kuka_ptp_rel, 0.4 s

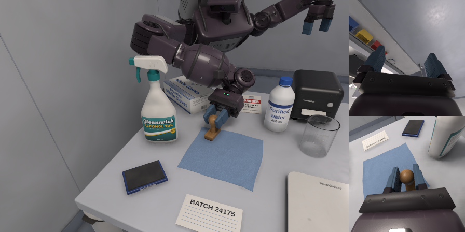R joints 141 76 -107 106 -139 107 126, 817 -362 62, 40 -82 -40, -90 -44 1, 30. L joints 82 119 -11 133 -58 92 -126, 552 315 194, 0 0 -100, 0 100 0, 94. Torso joints 22. Camera 1266 -631 422, -80 26 -55, 35 93 -7

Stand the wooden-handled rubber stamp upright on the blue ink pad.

R: PTP_REL {A1 1.04, A2 -1.17, A3 3.12, A4 -9.16, A5 5.27, A6 1.44, A7 -3.12}
R: GRIP(0.0)
L: PTP_REL {A1 -0.33, A2 -0.33, A3 0.34, A4 -0.09, A5 -0.17, A6 0.21, A7 0.15}
